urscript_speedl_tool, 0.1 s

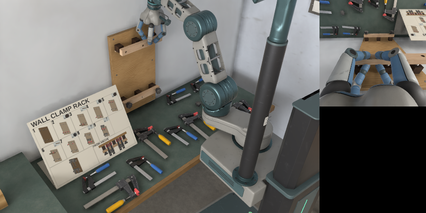R -40 690 1399, -11 99 11, -99 -11 7, 27, tips 0 -22 157, 22 0 156, 0 24 157, -24 0 157. Base. Camera 1119, 0 61 79, 100 0 0

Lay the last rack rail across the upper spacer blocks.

speedl(in_tool([-0.018, 0.021, 0.005, -0.04, -0.04, 0.01]), a=5)
rq_move(235)
set_thumb([0.000, 0.000, 0.000])
set_index([0.000, 0.000, 0.000])
set_middle([0.000, 0.000, 0.000])
set_ring([0.000, 0.000, 0.000])
set_base([0.000, 0.000, 0.00])
